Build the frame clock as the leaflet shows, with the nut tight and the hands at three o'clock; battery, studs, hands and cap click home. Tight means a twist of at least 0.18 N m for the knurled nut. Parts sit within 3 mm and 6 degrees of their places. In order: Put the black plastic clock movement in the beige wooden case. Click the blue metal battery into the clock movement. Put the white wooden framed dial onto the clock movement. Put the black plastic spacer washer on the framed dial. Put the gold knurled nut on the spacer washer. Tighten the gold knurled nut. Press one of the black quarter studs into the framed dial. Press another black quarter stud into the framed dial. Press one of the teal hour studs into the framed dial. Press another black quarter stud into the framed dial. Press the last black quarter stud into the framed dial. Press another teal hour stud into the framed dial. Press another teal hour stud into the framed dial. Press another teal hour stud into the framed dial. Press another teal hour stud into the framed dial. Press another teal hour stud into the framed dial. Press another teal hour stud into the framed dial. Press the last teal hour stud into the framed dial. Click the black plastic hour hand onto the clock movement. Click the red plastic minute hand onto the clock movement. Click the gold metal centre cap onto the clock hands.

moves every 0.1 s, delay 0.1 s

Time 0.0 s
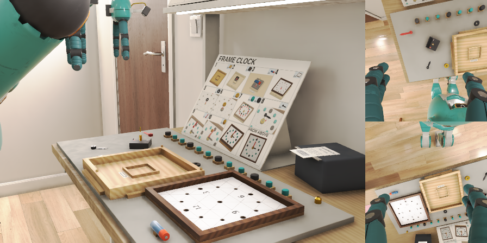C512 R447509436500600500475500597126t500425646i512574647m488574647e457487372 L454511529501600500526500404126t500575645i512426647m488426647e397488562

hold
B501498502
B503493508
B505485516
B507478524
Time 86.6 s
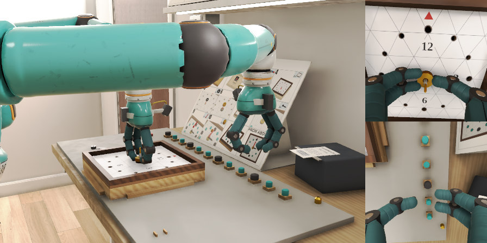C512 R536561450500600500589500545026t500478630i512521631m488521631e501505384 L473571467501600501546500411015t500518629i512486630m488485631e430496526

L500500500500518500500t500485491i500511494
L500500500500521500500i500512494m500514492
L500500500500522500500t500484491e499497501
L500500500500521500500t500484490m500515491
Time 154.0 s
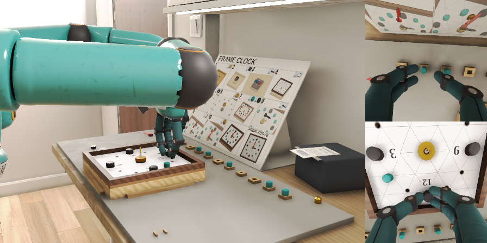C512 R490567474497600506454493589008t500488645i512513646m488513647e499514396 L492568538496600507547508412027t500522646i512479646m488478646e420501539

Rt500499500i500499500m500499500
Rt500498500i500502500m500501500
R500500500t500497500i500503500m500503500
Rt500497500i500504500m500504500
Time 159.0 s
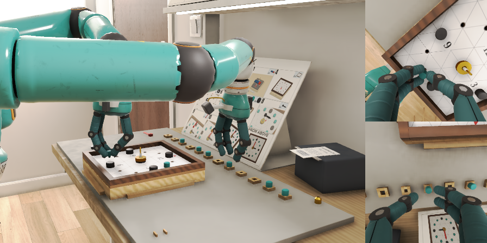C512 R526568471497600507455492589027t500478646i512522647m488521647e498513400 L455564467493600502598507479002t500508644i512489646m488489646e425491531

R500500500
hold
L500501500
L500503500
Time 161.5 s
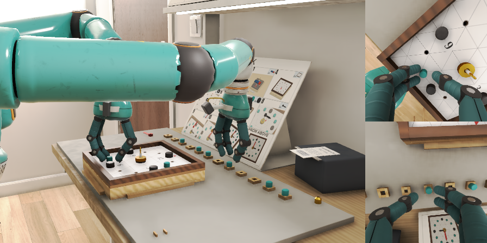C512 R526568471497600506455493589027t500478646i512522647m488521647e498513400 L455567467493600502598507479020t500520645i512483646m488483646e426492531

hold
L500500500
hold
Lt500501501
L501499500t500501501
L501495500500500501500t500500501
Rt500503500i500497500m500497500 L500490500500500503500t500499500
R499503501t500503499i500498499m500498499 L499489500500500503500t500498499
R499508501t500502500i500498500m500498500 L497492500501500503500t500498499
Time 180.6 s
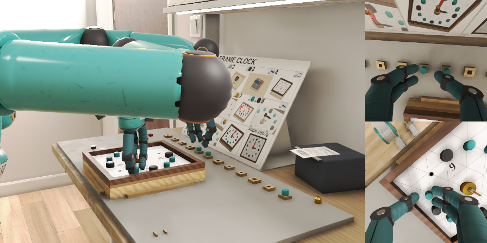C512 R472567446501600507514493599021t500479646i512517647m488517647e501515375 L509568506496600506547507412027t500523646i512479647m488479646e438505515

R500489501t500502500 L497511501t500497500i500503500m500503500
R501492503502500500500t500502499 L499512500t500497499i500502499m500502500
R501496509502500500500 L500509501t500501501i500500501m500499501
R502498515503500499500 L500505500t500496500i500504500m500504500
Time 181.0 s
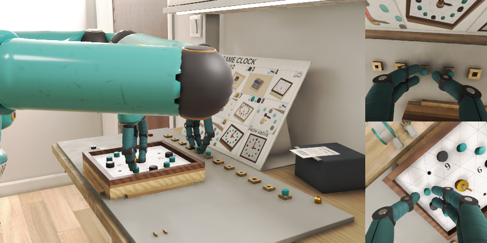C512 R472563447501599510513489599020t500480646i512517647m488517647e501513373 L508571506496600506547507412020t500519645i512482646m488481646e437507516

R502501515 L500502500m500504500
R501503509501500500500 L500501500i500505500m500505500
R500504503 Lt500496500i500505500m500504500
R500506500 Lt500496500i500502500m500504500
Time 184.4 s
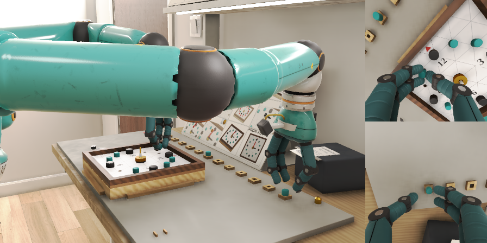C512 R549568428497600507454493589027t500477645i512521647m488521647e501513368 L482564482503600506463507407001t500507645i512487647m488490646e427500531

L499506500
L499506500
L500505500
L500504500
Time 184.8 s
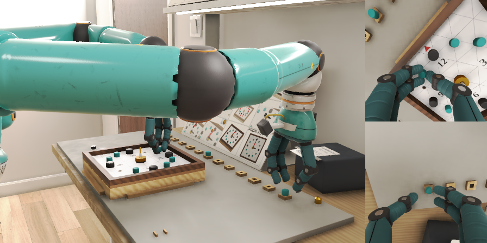C512 R549568428497600507454492589027t500477645i512521647m488521647e501513368 L481566482502600506463507407001t500507645i512487647m488490646e427501531

L500502500
L500500500
hold
hold
hold
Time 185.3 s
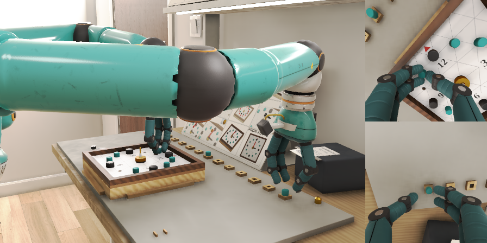C512 R549568428497600507454492589027t500477645i512521647m488521647e501513368 L481567481503600506463507407001t500507645i512487647m488490646e428501531

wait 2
R499504501t500501500i500499500m500499500 Lt500497499i500505498m500501499
R498509502t500504499i500496499m500497499 Lt500501500i500501500m500501500
R498512501499500500500t500503500i500496500m500497500 L500499500t500502500i500498500m500498500
R499511500i500498500m500498500 Lt500503500i500497500m500497500
R500508500t500504499i500497499m500496499 Lt500503500i500496500m500495500
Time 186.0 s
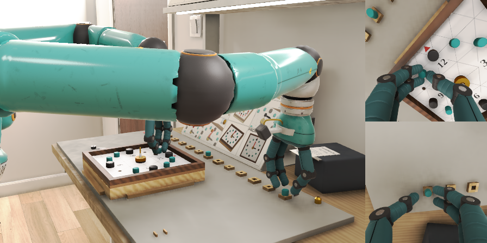C512 R549571429497600507454493589024t500479645i512520646m488520646e501515369 L481567481503600506463507407002t500507645i512486647m488490646e428501531

R500504500t500504500i500495500m500495500 Lt500508500i500495500m500493501
L500499500i500495500m500492501
Rt500503501m500497501 L500498500501501500500t500506501i500498500m500496501
R501500499t500503500i500496500m500496500 L500493500502501499500i500502500m500499501
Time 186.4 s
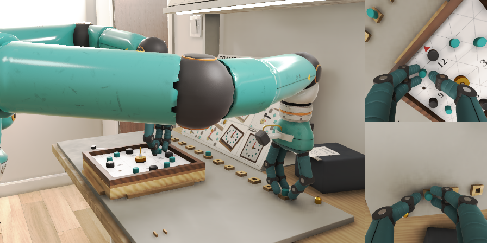C512 R548574429497600506454493589014t500483645i512515646m488515646e501516369 L481567481502600506463507407015t500514645i512481647m488484646e428501531

Rt500504500i500501500m500495500 L500489500503500498500t500502500m500501500
Rt500504501m500499500 L501490502503500499500t500501500
Rt500504500 L502494504502500500500
Rt500504500 L505497510502500499500
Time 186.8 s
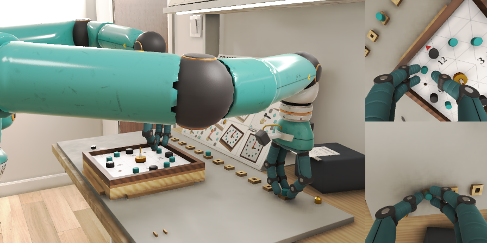C512 R549573429497600506454493589010t500487645i512515647m488514648e501516369 L481563482504599510463511408018t500518645i512482647m488483647e428498530

R500500500t500506500 L507499515503500499500
R500496500i500499500 L505502512
R499489500t500500499m500497499 L503503506
R495477501500502500500t500502498i500496499m500494498 L501505502
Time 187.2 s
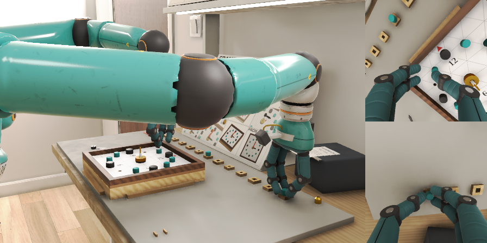C512 R549573428497600506454493589007t500491646i512516647m488515648e501515369 L483562486505599513463514408018t500518645i512483647m488483646e427498531

R487468503500504500500t500505496i500494497m500492497 L500506500
R472466507500508500500i500494498m500494498 L499506499
R457469511500512500500m500496499 L500506500
R446481513500515501500t500506498m500494498e498490485 Lt500502501
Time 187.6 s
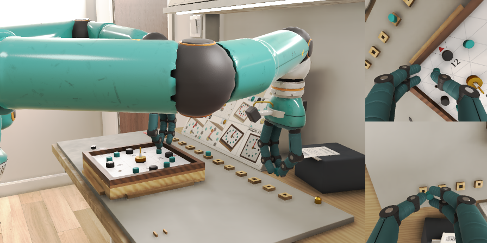C512 R545563429498600506458493591003t500492644i512513646m488512646e501511366 L484564487505599513463514408017t500517645i512483647m488483646e427499531

R441493514500517501500i500495499 L500504501t500503501
R439500514500518501500 L500499501t500504502
R439501515500518501500t500507497i500495498 L501493501500499500500t500509502i500496500m500496500
R438500515501518501500m500493498 L506487503500495500500t500509501
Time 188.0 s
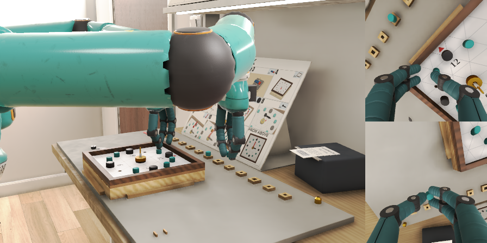C512 R518556436500600506483494598002t500493645i512512646m488511646e500508360 L484564487505599513463514408017t500517645i512483647m488483646e427499531

R438500515501518501500 L512485507499489500500t500504500m500496500
R438501514500518502500e503500517 L525491513497478501500t500500499
R439501514500518502500 L537499519495467501500
R441505514500517501500 L544507523494461500500
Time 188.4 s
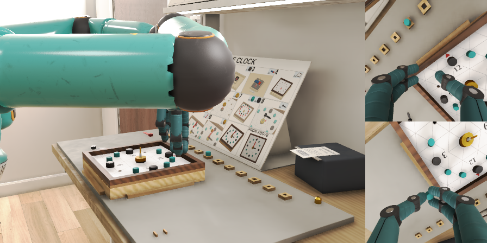C512 R492556442502600507510493599001t500493645i512512646m488511647e501509365 L490559490502599511480511403028t500524646i512479647m488479646e429497529

R443509514500517501500 L545513525494460499500
R452517511500514501500 L538513521495465498500
R463523508500511501500 L528509516497474498500
R478518505500507501500 L516505508499486498500
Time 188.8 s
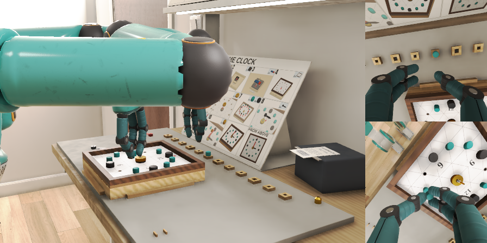C512 R470559448503600506531493595001t500493645i512512646m488511647e502512379 L505562499498600503530503405027t500523645i512479647m488479646e436503519

R491508502 L506502503500495498500
L501500501500499499500
hold
hold
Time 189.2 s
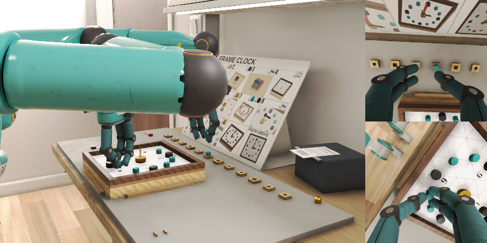C512 R462565449503600506539493592001t500493645i512512646m488511647e501515384 L511564502500600500547500412027t500523645i512479647m488479646e438504516

R500500500
R500502500
R499504500
R499505500
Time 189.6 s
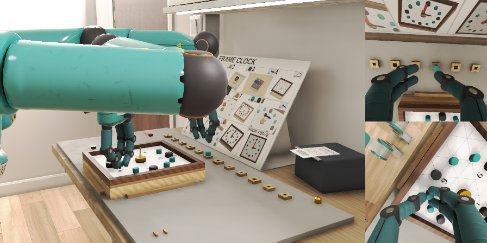C512 R462565449503600506539493592001t500493645i512512646m488511647e501515384 L511564502500600500547500412027t500523645i512479647m488479646e438504516

R500505500
R500505500
R500504500
hold
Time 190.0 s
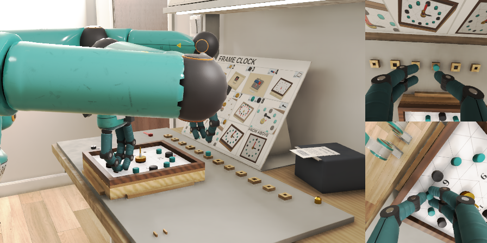C512 R462567449503600506538493592001t500493645i512512646m488511647e501517384 L511564502500600500547500412027t500523645i512479647m488479646e438504516

R500500500
hold
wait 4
L504504493502500501500
Rt500503498i500498499m500497498 L507508486504500502500
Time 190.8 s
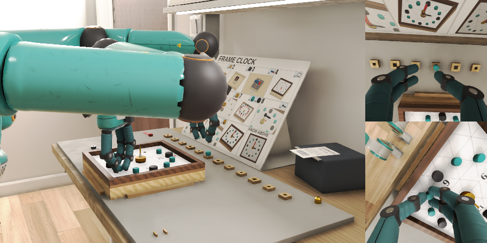C512 R462567449503600506538493592001t500493645i512512646m488511647e501517384 L511564502500600500547500412027t500523645i512479647m488479646e438504516

R500499500t500495500i500502500m500502499 L509509483504500502500
Rt500490501i500505501m500506500 L508508486504500502500
Rt500489501i500505501 L504505492
Rt500492501i500505501m500506501
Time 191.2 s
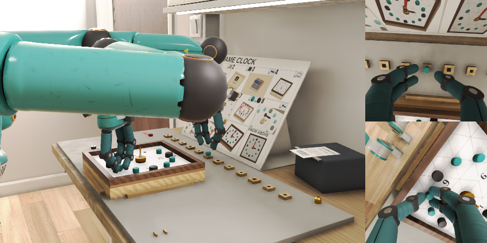C512 R462567449503600506538493592007t500489645i512513646m488512646e501517384 L514567496497600505547506412027t500523645i512479647m488479646e442506505

Ri500502500m500503500
R500498500501500500500m500501500
R500493500502500500500 L501500499
R500489500503500499500
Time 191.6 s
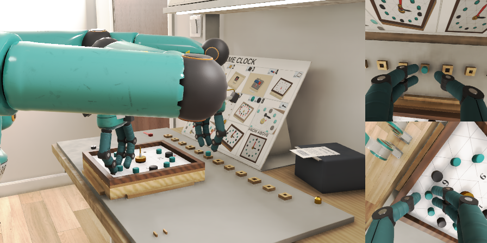C512 R462567449503600507538493592018t500482645i512517646m488518647e501516383 L514568496497600506547507412027t500523645i512479647m488479646e443506504

R501489501503500499500
R502493503502500499500t500501500
R504497510503500499500
R506499515503500499500
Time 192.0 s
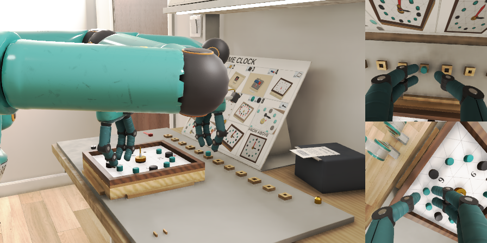C512 R463563450504599510538489592019t500481645i512517646m488517647e501514383 L515568495497600506547507412027t500523645i512479647m488479646e443506503

R505501512
R502503506
R500505502
R500506500
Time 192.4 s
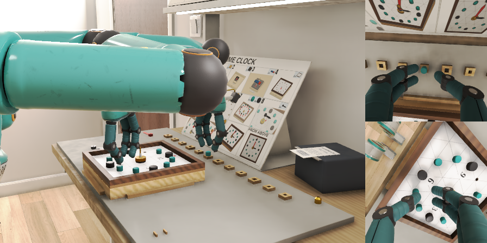C512 R464563455505599513538486591018t500482645i512517646m488517647e501515385 L515568495497600506547507412027t500523645i512479647m488479646e443506503

R500506500
R500505500t500499500
R500505500t500498501
R501504500
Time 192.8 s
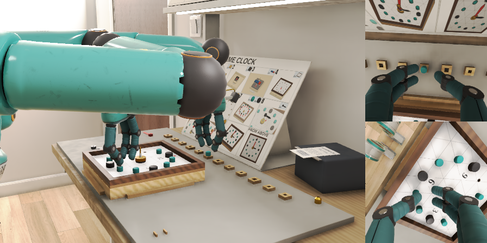C512 R464564455505599513538486591016t500484644i512517646m488517646e501516385 L515568495497600506547507412027t500523645i512479647m488479646e443506503

R501498500t500497502
R502492500
R507487498500498500500
R516485495500495500500t500500499
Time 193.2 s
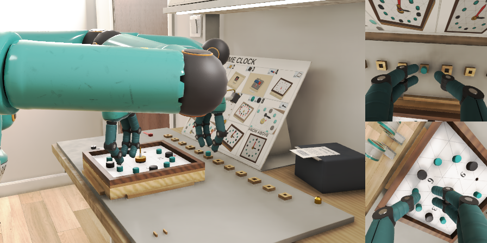C512 R465562455505599513538486592019t500481646i512517646m488517647e501515385 L515568495497600506547507412027t500523645i512479647m488479646e443506503

R532490490499491500500t500501499
R546497486498486500500 L500500500
R555500483498483500500
R559501482498482500500
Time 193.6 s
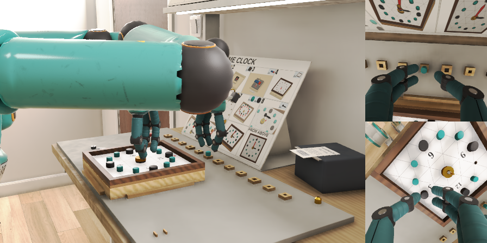C512 R480559450503599512523488597018t500482645i512517646m488517646e502512375 L515568495497600506547507412027t500523645i512479647m488479646e443506503

R560501482498482500500
R560500482498482500500
R560500482497482499500
R559501482497481499500
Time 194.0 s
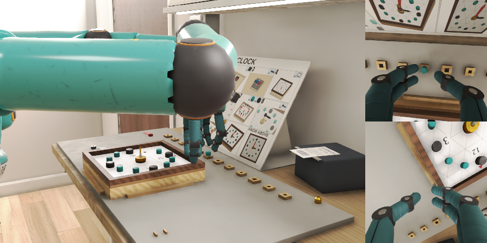C512 R503559443499600509500491600018t500482645i512517646m488517646e501511363 L515568495497600506547507412027t500523645i512479647m488479646e443506504

R560501481497481498500
R560500481498482498500e501494504
R559500482498482498500
R559501483498481498500
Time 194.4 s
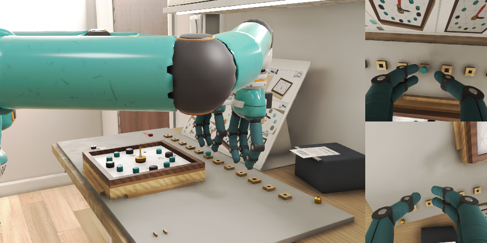C512 R532559433497600505470494595018t500482645i512517646m488517646e501510363 L515568495497600506547507412027t500523645i512479647m488479646e443506504

R559504483497481498500
R557507483497482497500
R548506486498485497500
R537503490499489498500
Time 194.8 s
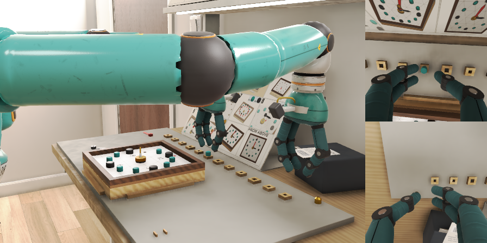C512 R556561425498600501446498584018t500482645i512517646m488517646e502509373 L515568495497600506547507412027t500523645i512479647m488479646e443506504

R520501496499494498500
R506500500
hold
hold
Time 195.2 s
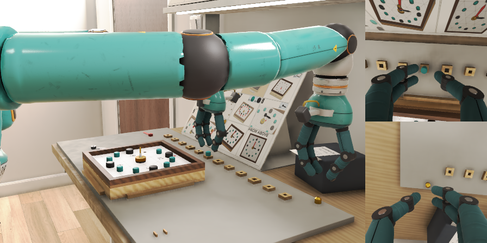C512 R563561423499600501440499580018t500482645i512517646m488517646e502508381 L515568495497600506547507412027t500523645i512479647m488479646e443506504

hold
hold
Rt500497501i500503501m500502501
Rt500484505i500516504m500516504
Rt500463505i500532504m500535504
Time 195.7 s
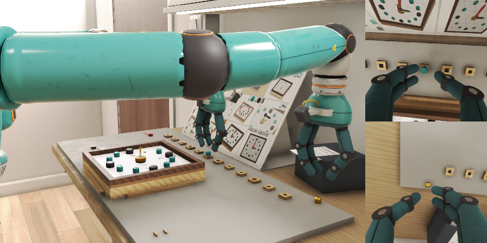C512 R563561423500600500440500580019t500482645i512517646m488518647e502508381 L515568495497600506547507412027t500523645i512479647m488479646e443506504

Rt500454501i500548501m500549500
Rt500459496i500539497m500539497
Ri500529495m500527495
Rt500486496
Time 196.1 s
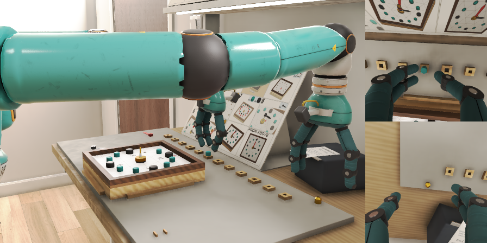C512 R563561423500600500440500580106t500438649i512560650m488561650e502508381 L515568495497600506547507412027t500523645i512479647m488479646e443506504

hold
hold
Rt500499500
R500501500t500509500i500491500m500492500 L499502500i500501500
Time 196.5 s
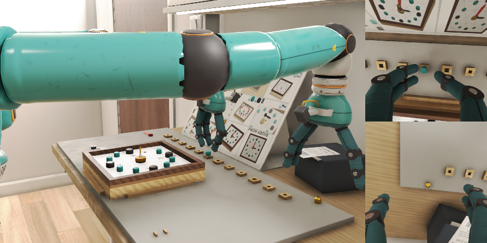C512 R563561423500600500440500580126t500424645i512573647m488573647e502508381 L515568495497600506547507412027t500523645i512479647m488479646e443506504

R500503500t500513500i500488500m500488500 L498507500500499500500t500496499i500504499m500503499
R500505500i500488500m500489500 L499511501t500497500i500504500m500503500
R500507500500499500500t500509499i500489499m500489499 L500512501t500498500i500502500m500501500
R501509500t500507500i500489500m500489500 L500510500t500496499i500504499m500503499
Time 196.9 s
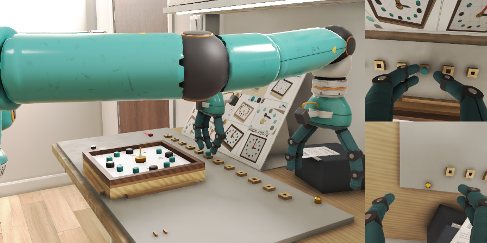C512 R563562423500600500440500580110t500436646i512562647m488562647e502509381 L514570495497600506548507412023t500521645i512481646m488480646e443508504

R501510501t500507500i500489500m500489500 L500507500t500496500i500505500m500504500
R500510501t500506500i500488500m500488500 L500503500
R500509500t500507500i500488496m500488497 Lt500497501i500504500m500503501
R500509499t500507500i500488492m500488493 Lt500497501i500505500m500504501
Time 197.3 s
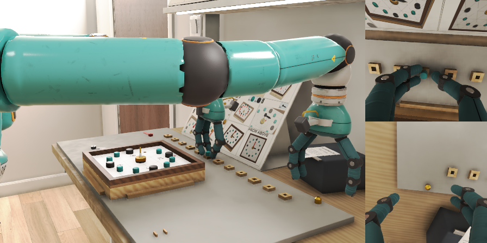C512 R563566423500600500439500579092t500443646i512551647m488552647e502511382 L514573495497600506548507412016t500517645i512485646m488483646e443509504

R500509500t500508500i500487486m500487487 Lt500496500i500505500m500504500
R500510500t500509498i500488488m500489487 Lt500495500i500501500m500505500
R500510500t500509494i500490491m500490490 Lt500495500i500500499m500501500
R500509500t500510491i500490496m500490495 Lt500495500
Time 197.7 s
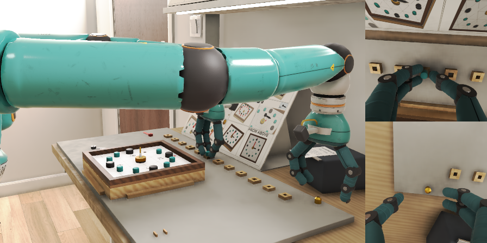C512 R563570423500600500439500580063t500452645i512533634m488533635e501513381 L514573496497600506548507412009t500513645i512487647m488486647e443509504

R500508500t500510487i500491498m500491498 Lt500495500
R501506500t500511489i500493500m500489500 L500498499t500499499i500502499m500503499
R501504500t500509492i500495500m500495500 L500493500t500497498i500505499m500506498
Rt500507497i500495500m500495500 L497483499500501500500t500494497i500508498m500509497
